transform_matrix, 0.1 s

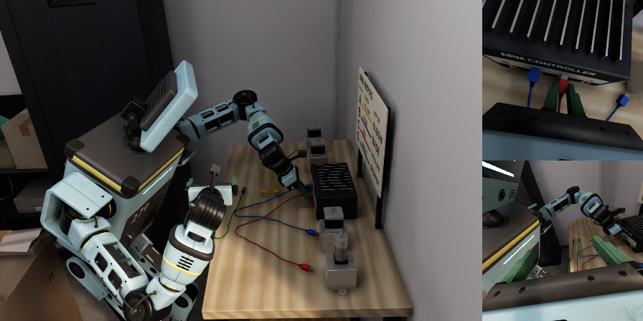R 415 -67 313, -41 89 -19, 91 41 -5, 110. L 573 319 61, 53 20 -82, 34 -94 -1, 17. Base. Camera 950 -966 938, -39 79 -48, 91 40 -8
right matrix: -0.038 0.909 -0.414 0.415 0.191 0.414 0.890 -0.067 0.981 -0.045 -0.189 0.313; gripper: 0.110
left matrix: 0.776 0.344 0.529 0.573 0.278 -0.939 0.203 0.319 0.566 -0.011 -0.824 0.061; gripper: 0.017
base: 0.000 0.000 0.000

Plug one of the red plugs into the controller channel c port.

right matrix: -0.038 0.909 -0.415 0.415 0.191 0.414 0.890 -0.067 0.981 -0.046 -0.189 0.313
left matrix: 0.775 0.344 0.530 0.580 0.278 -0.939 0.204 0.322 0.568 -0.010 -0.823 0.060; gripper: 0.000
